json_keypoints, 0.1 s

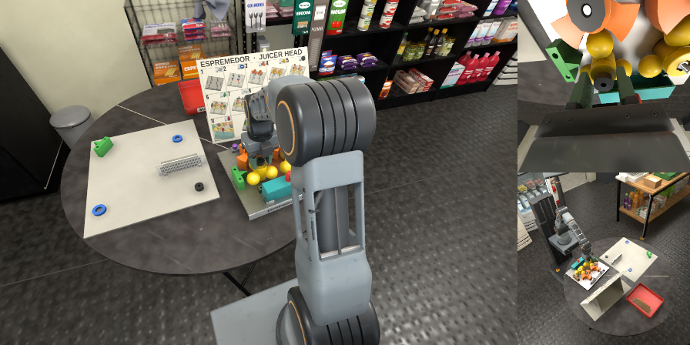R 512 -47 116, 0 0 -100, 11 -99 0, 39. Base. Head -20 49. Camera 13 140 665, 62 -23 -75, -34 -94 0
{"arm": {"points": [511.6, -46.7, 235.5, 508.7, -17.6, 115.5, 515.0, -76.1, 115.5]}, "base": [0.0, 0.0, 0.000], "head": [-0.351, 0.851]}

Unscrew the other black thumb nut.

{"arm": {"points": [511.6, -46.7, 235.3, 510.7, -36.9, 115.3, 512.9, -56.7, 115.4]}, "head": [-0.354, 0.850]}
